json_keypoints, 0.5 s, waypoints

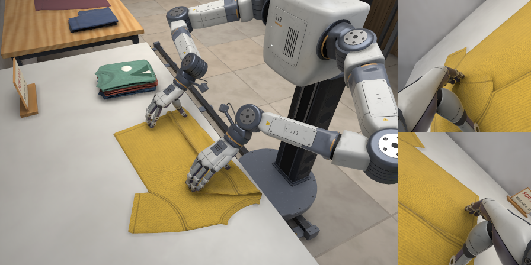R 558 -59 18, 12 1 -99, 99 8 13, 96, tips 17 -31 114, 21 104 125, 4 106 126, -12 106 122, -27 100 104. L 539 235 18, 13 1 -99, -99 -8 -13, 96, tips 17 30 115, 21 -105 124, 4 -106 125, -12 -106 122, -28 -103 103. Base. Camera 795 717 685, -32 -67 -67, -90 43 0
{"right": {"points": [543.1, -59.7, 137.0, 500.8, -63.2, 10.7, 615.5, -54.1, 25.2], "thumb": [16.6, -30.6, 114.3], "index": [21.4, 104.2, 124.8], "middle": [4.3, 105.8, 125.7], "ring": [-12.5, 106.1, 121.9], "little": [-27.3, 100.3, 104.4]}, "left": {"points": [524.1, 233.9, 137.0, 481.8, 230.4, 10.6, 596.5, 239.2, 25.2], "thumb": [16.9, 29.6, 115.1], "index": [21.1, -105.2, 124.3], "middle": [4.1, -105.6, 125.3], "ring": [-12.5, -106.1, 121.8], "little": [-28.3, -102.6, 103.3]}, "base": [0.0, 0.0, 0.000]}

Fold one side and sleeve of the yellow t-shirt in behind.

{"right": {"points": [538.0, -60.3, 138.2, 491.0, -63.9, 13.5, 606.1, -54.8, 23.8], "thumb": [15.3, -12.7, 123.1], "index": [21.4, 106.0, 124.6], "middle": [4.4, 106.7, 125.5], "ring": [-12.4, 106.3, 121.7], "little": [-28.0, 104.4, 102.1]}, "left": {"points": [529.6, 233.7, 138.5, 482.7, 230.1, 13.8, 597.9, 238.9, 24.2], "thumb": [15.0, 13.3, 123.0], "index": [21.0, -105.5, 124.7], "middle": [4.2, -106.7, 125.0], "ring": [-12.4, -106.4, 121.7], "little": [-28.1, -104.4, 102.4]}}
